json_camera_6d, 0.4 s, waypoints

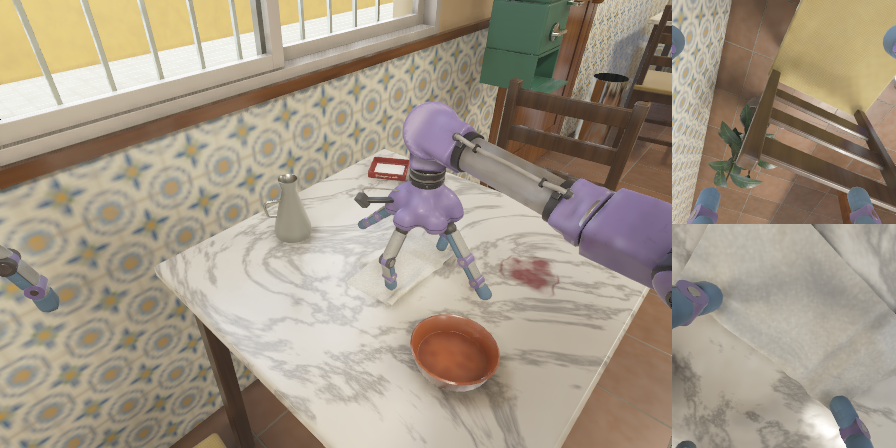R 159 73 823, 3 81 58, 73 -42 55, 137, tips 0 -78 179, 146 0 157, 0 79 179, -143 0 161. L -431 103 443, -5 81 58, 94 -17 31, 195, tips 0 110 179, 110 0 179, 0 -110 179, -110 0 179. Camera 1326, -3 -81 -58
{"right": {"position": [0.159, 0.073, 0.823], "rotation": [-0.687, -0.406, 0.603, 0.726, -0.417, 0.547], "gripper": 0.137, "thumb": [0.000, -0.078, 0.179], "index": [0.146, 0.000, 0.157], "middle": [0.000, 0.079, 0.179], "ring": [-0.143, 0.000, 0.161]}, "left": {"position": [-0.431, 0.103, 0.443], "rotation": [-0.346, -0.557, 0.755, 0.937, -0.166, 0.307], "gripper": 0.195, "thumb": [0.000, 0.110, 0.179], "index": [0.110, 0.000, 0.179], "middle": [0.000, -0.110, 0.179], "ring": [-0.110, 0.000, 0.179]}}

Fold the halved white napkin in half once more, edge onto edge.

{"right": {"position": [0.165, 0.062, 0.829], "rotation": [-0.785, -0.340, 0.518, 0.619, -0.470, 0.629], "gripper": 0.113, "thumb": [0.000, -0.070, 0.179], "index": [0.145, 0.000, 0.158], "middle": [0.000, 0.061, 0.179], "ring": [-0.146, 0.000, 0.157]}, "left": {"position": [-0.431, 0.103, 0.443], "rotation": [-0.346, -0.557, 0.755, 0.937, -0.166, 0.307], "gripper": 0.195, "thumb": [0.000, 0.110, 0.179], "index": [0.110, 0.000, 0.179], "middle": [0.000, -0.110, 0.179], "ring": [-0.110, 0.000, 0.179]}}
